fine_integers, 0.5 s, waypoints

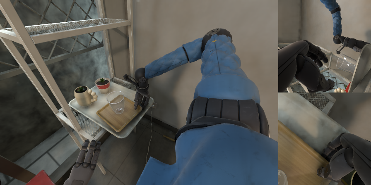R 428 -467 730, 6 48 -87, -3 -87 -49, 19, tips 16 27 124, 25 63 125, 6 61 125, -14 60 122. L 435 -151 760, 58 -80 -11, 33 36 -87, 44, tips 17 -16 123, 26 -77 125, 6 -77 124, -15 -77 121. Camera 172 -75 1209, 42 -66 -62, -85 -53 0
42769,-46676,73033,-26338,657,-702,1851,1573,2688,12391,2497,6325,12494,560,6054,12509,-1371,5992,12191,43483,-15111,75954,-1218,19199,-14563,4392,1674,-1641,12347,2626,-7682,12480,560,-7685,12443,-1530,-7714,12064

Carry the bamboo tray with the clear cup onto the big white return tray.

42716,-46970,73147,-27282,844,-320,3108,1701,2235,12370,2541,7067,12440,560,7133,12404,-1486,7030,12040,43479,-15119,75966,-1217,19199,-14569,4388,1654,-1582,12336,2652,-7658,12479,560,-7713,12514,-1531,-7720,12059
